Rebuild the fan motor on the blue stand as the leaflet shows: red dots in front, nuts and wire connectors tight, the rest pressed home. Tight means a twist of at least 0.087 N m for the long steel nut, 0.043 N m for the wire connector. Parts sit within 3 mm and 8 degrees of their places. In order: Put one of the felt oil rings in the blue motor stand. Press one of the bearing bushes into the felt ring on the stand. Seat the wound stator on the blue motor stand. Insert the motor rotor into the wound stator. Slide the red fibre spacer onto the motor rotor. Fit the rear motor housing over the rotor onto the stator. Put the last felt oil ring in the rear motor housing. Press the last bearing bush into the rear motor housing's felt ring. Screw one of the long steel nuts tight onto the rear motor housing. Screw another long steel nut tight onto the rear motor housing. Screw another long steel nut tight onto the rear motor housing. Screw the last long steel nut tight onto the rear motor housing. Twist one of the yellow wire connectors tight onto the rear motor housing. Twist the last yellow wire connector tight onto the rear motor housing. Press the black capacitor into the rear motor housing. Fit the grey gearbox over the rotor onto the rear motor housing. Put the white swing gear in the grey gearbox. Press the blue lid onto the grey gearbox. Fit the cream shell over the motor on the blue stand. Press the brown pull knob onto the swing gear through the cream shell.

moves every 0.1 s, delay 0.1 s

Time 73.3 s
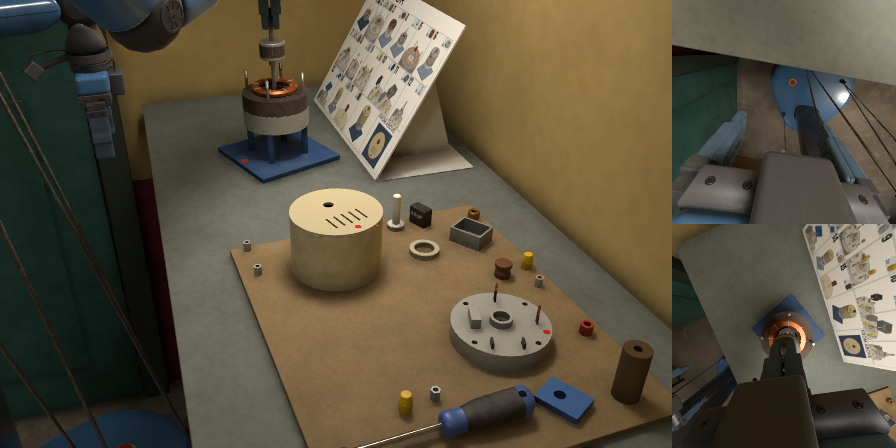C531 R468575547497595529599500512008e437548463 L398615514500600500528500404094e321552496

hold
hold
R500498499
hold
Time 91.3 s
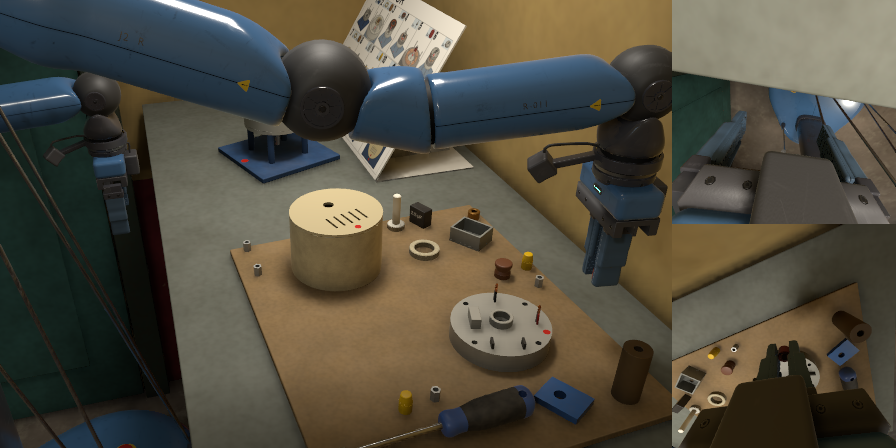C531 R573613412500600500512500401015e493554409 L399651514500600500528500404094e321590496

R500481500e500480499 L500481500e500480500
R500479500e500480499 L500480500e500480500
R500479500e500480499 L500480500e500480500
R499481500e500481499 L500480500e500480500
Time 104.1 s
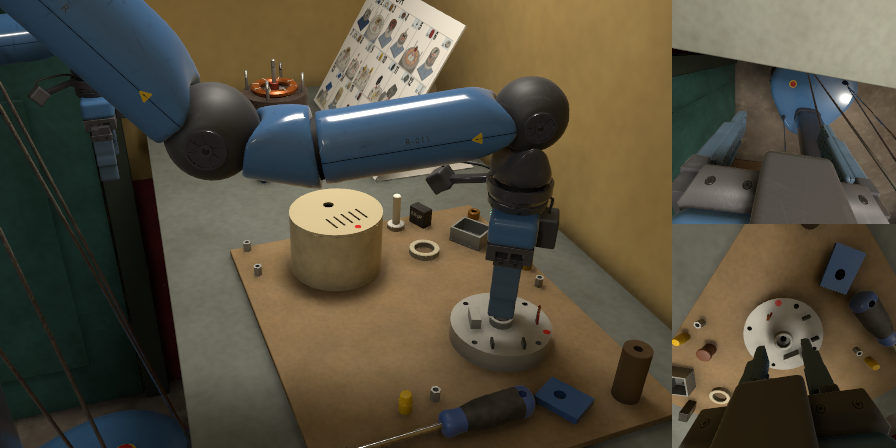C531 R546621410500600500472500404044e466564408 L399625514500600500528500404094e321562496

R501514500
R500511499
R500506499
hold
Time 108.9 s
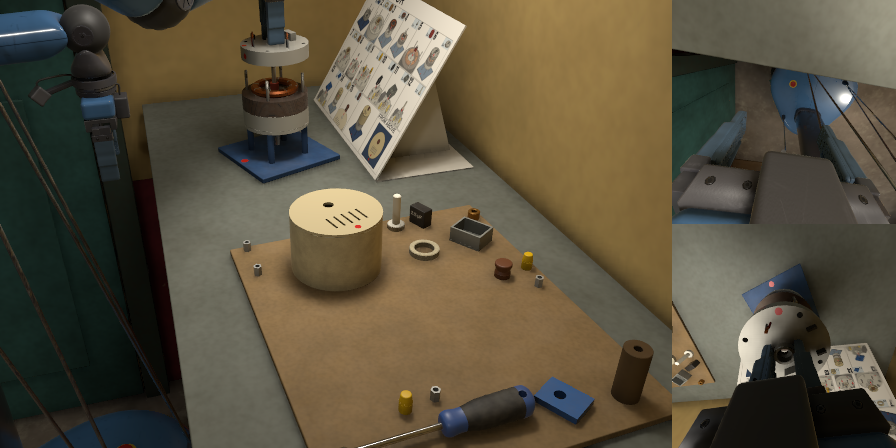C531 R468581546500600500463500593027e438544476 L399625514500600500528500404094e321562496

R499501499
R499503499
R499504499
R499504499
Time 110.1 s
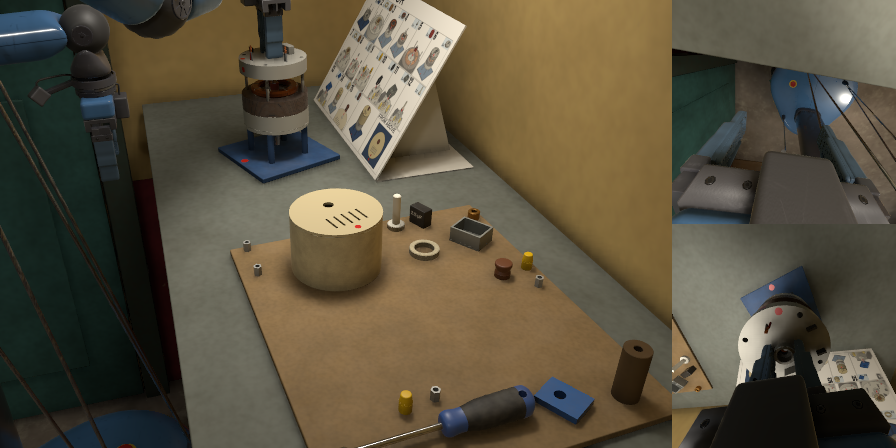C531 R467586546500600500463500593027e437546474 L399625514500600500528500404094e321562496

R499504500
R499504499
R500504499
R500503499
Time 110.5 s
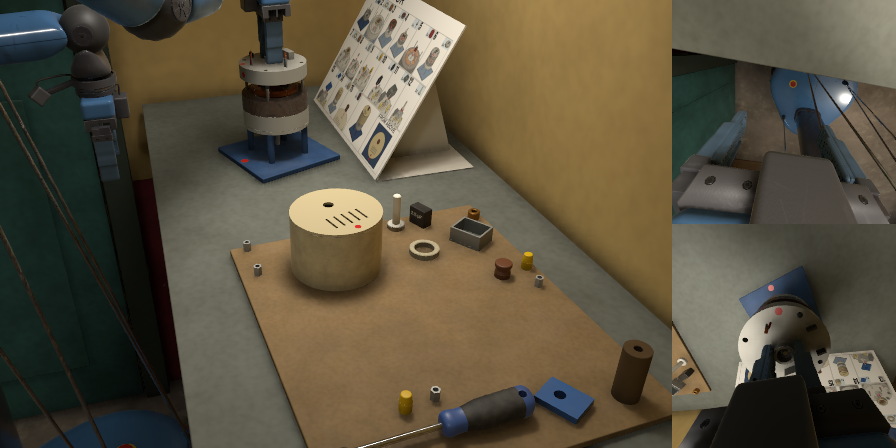C531 R467589546499600500463500593027e437547474 L399625514500600500528500404094e321562496

R500503499
R500504499
R500504499
R500503499
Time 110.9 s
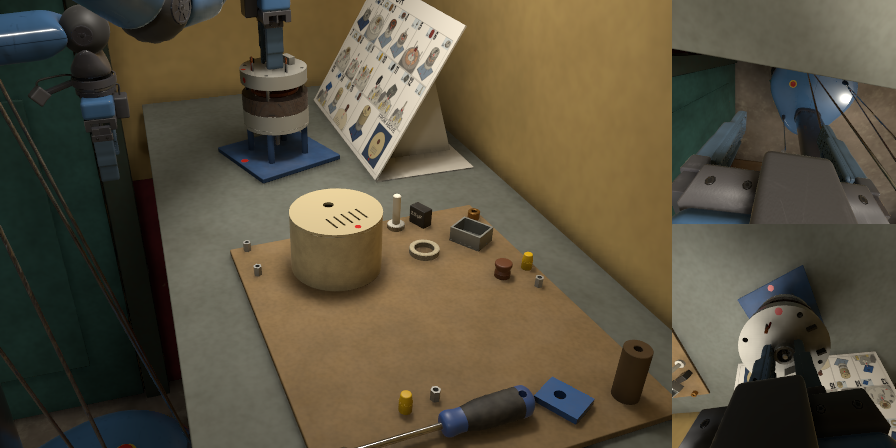C531 R467592546499600500463500593027e437548473 L399625514500600500528500404094e321562496

R500503499
R500505499
R500498499500500500500
hold
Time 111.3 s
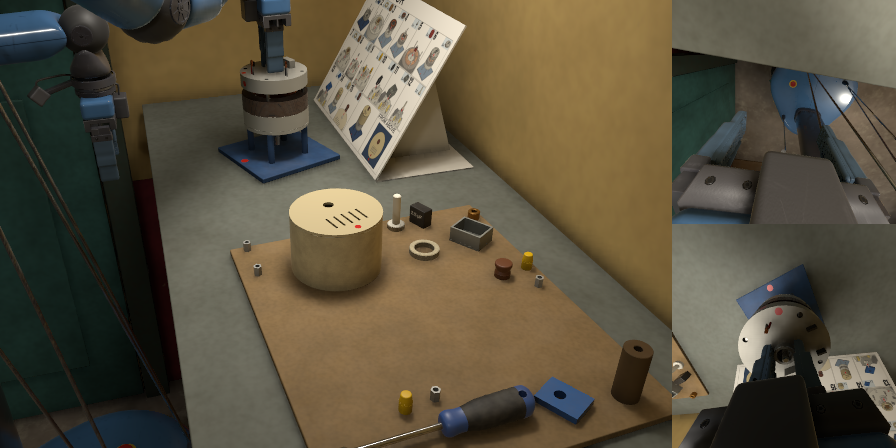C531 R467593546500600500463500593027e437548473 L398625514500600500528500404094e321562496

hold
hold
hold
hold
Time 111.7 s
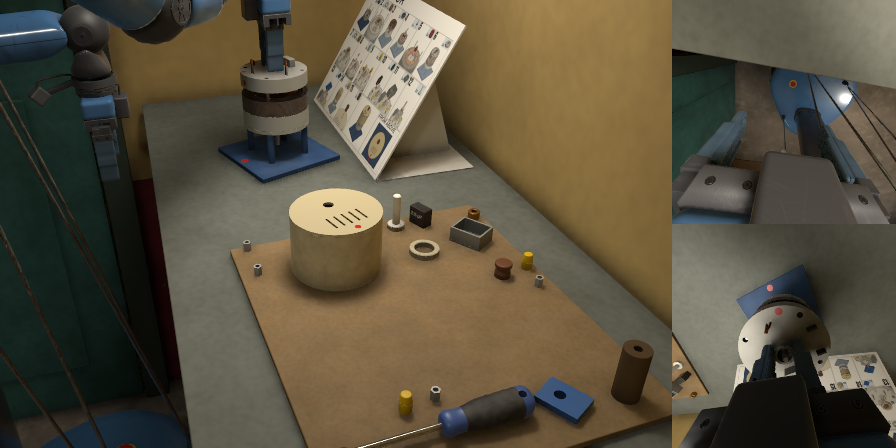C531 R467592546500600500463500593027e437548473 L399625514500600500528500404094e321562496

hold
R500497499500499500500
R500496499
R500496499
R500497500499499500500
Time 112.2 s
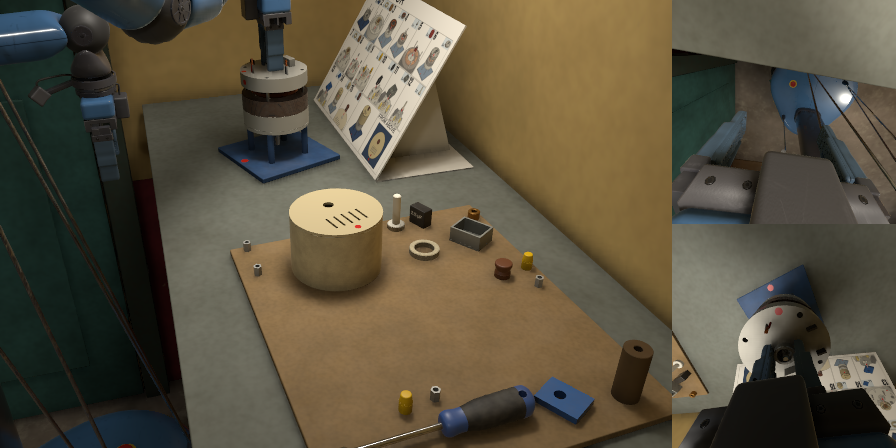C531 R467592546500600500463500593027e437548473 L399625514500600500528500404094e321562496

R500500500
R500502500
R500504499
R499505499
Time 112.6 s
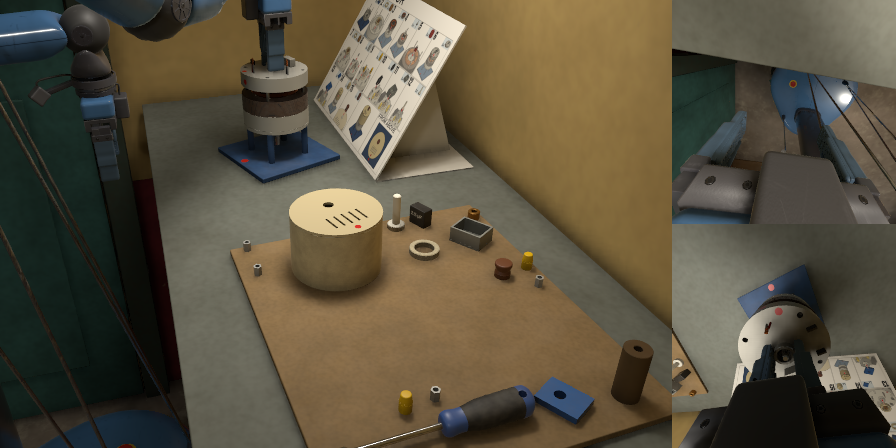C531 R468592546499600499462501592027e437547474 L399625514500600500528500404094e321562496

R500498500
R500496499
R500496499
hold
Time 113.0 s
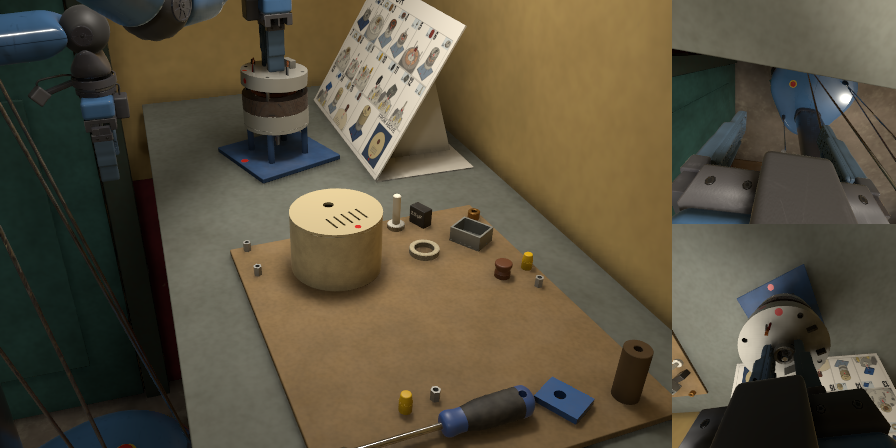C531 R468593546500600499462501593027e437547474 L399625514500600500528500404094e321562496

hold
hold
hold
R499497499
R499495500
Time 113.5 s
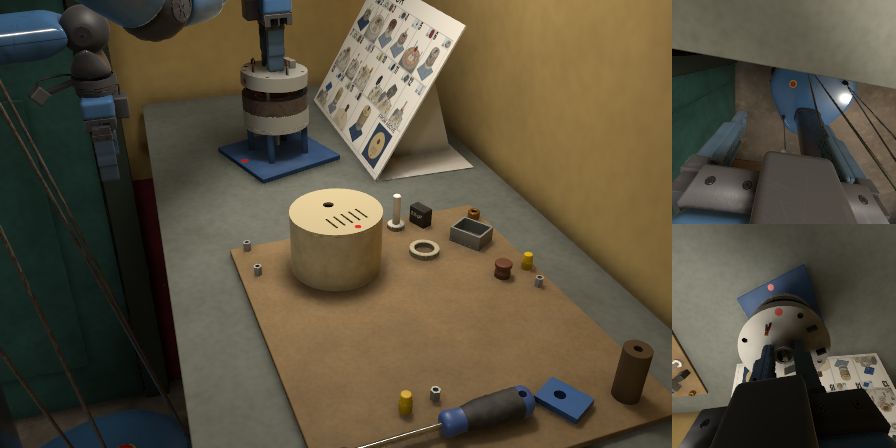C531 R468592546500600499462501593027e437547473 L399625514500600500528500404094e321562496

hold
R499497500501500500500
R500500500
R500502500
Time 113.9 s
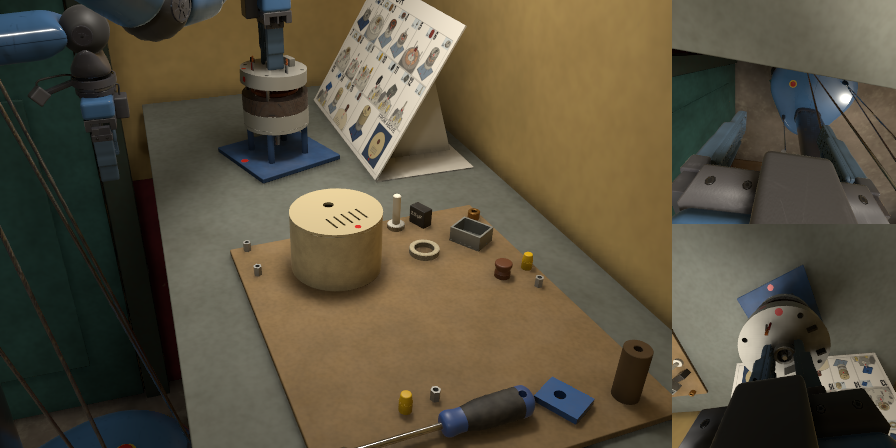C531 R467592546500600500462500593027e437547473 L399625514500600500528500404094e321562496

R500504500
R500504500
R499504500
R499503499
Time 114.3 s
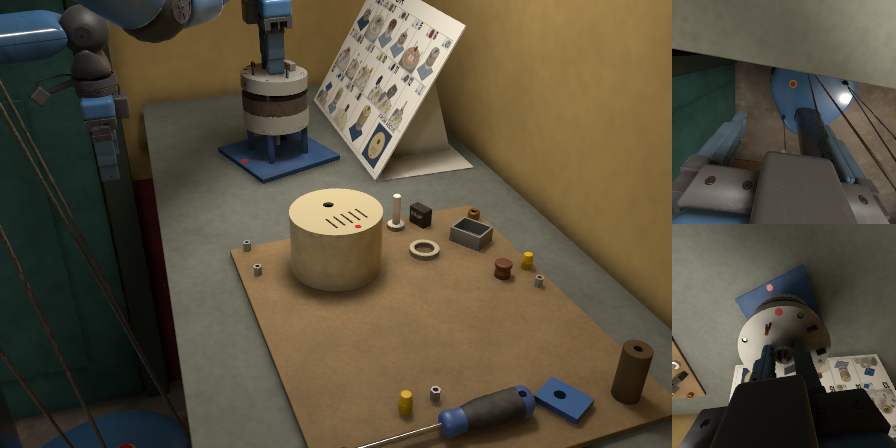C531 R468594546499600500462500593027e437548473 L399625514500600500528500404094e321562496

R500503499
R500504499
R500503499
R499502499
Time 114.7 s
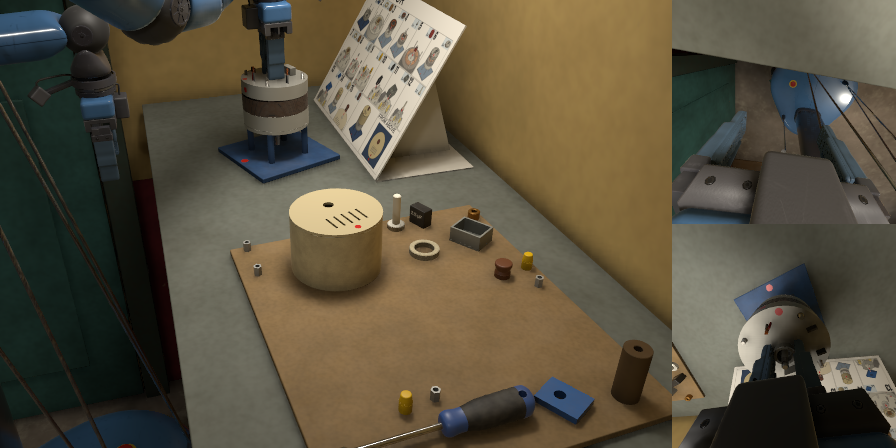C531 R467596546500600500462500593027e437548473 L399625514500600500528500404094e321562496

R500500500500500500500
R500500500
hold
R500498500
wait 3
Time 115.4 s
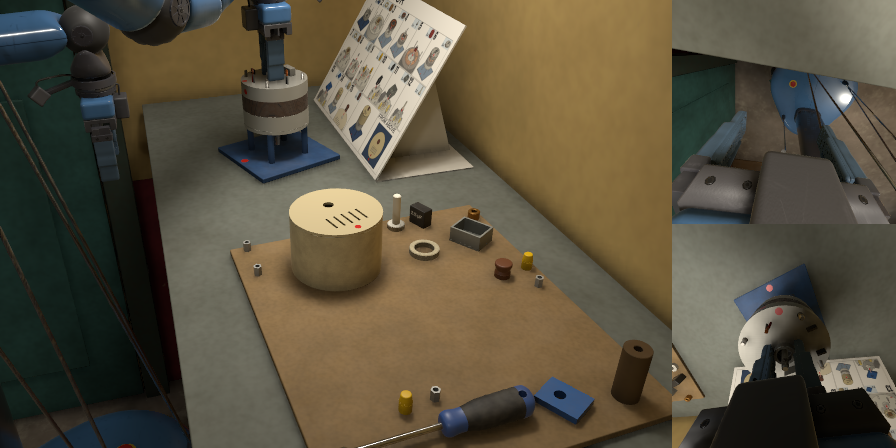C531 R467596546500600500462500593027e437548473 L399625514500600500528500404094e321562496

R500500500500500500515
R500500500500500500509
R500501500
hold
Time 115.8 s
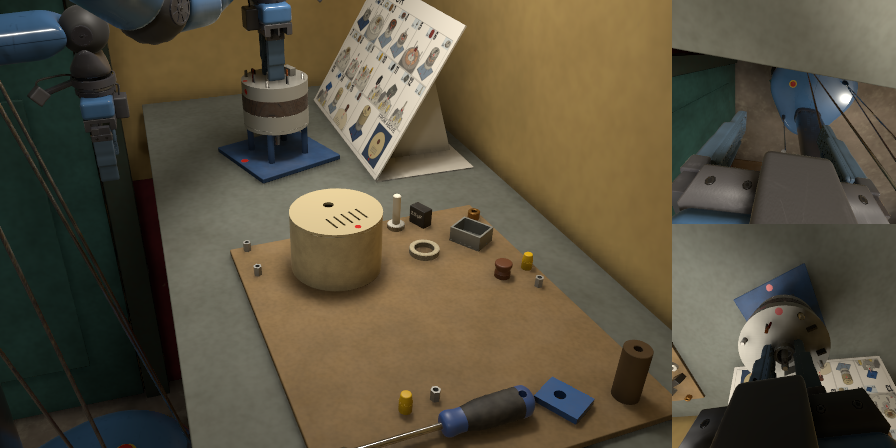C531 R468597546500600500462500593027e437548473 L398625514500600500528500404094e321562496

hold
hold
hold
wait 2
R500492499
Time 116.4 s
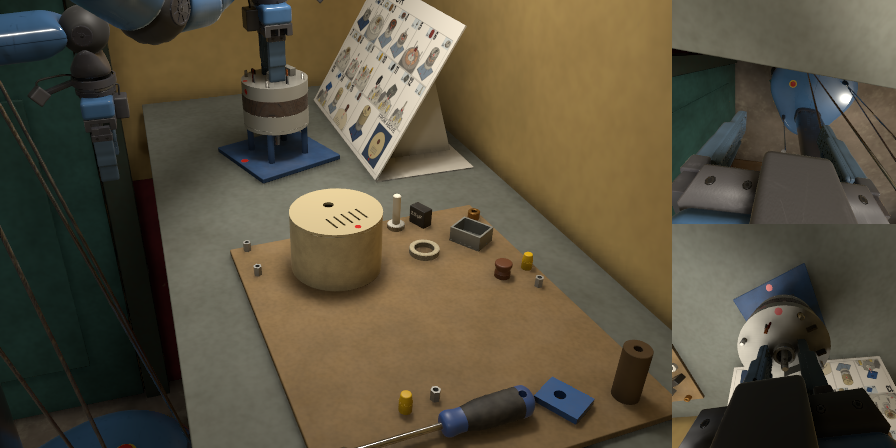C531 R468597546500600500462500593036e437548473 L399625514500600500528500404094e321562496

R503483498500502500524
R513474494500511500500
R524471488500520500500
R533478481500528500500
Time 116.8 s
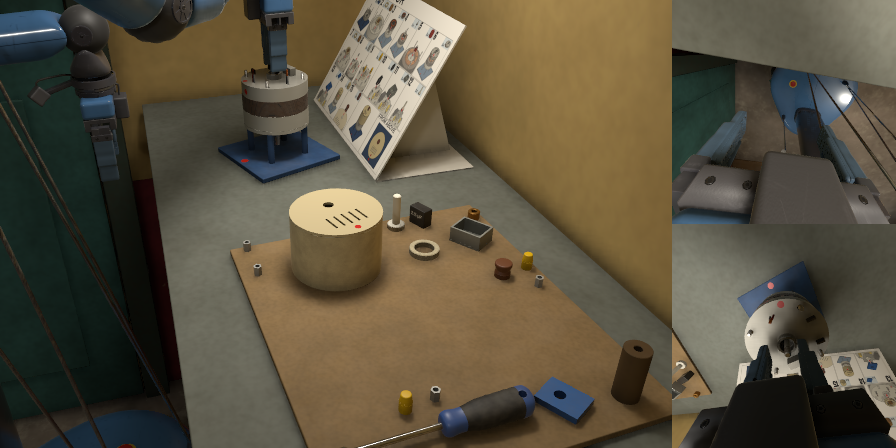C531 R470590545500600500469500595036e438547473 L398625514500600500528500404094e321562496

R538489474500534500500
R538497471500535500500
R536501471500535500500
R535505470500535500500
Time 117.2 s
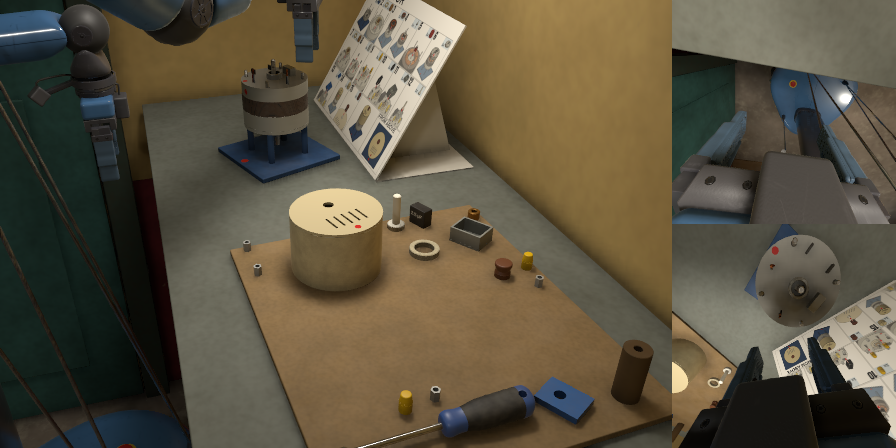C531 R486584535500600501517499599060e446548468 L399625514500600500528500404094e321562496

R533508469499535500500
R531510468499535500500
R530512468500535500500
R527514466500535500500
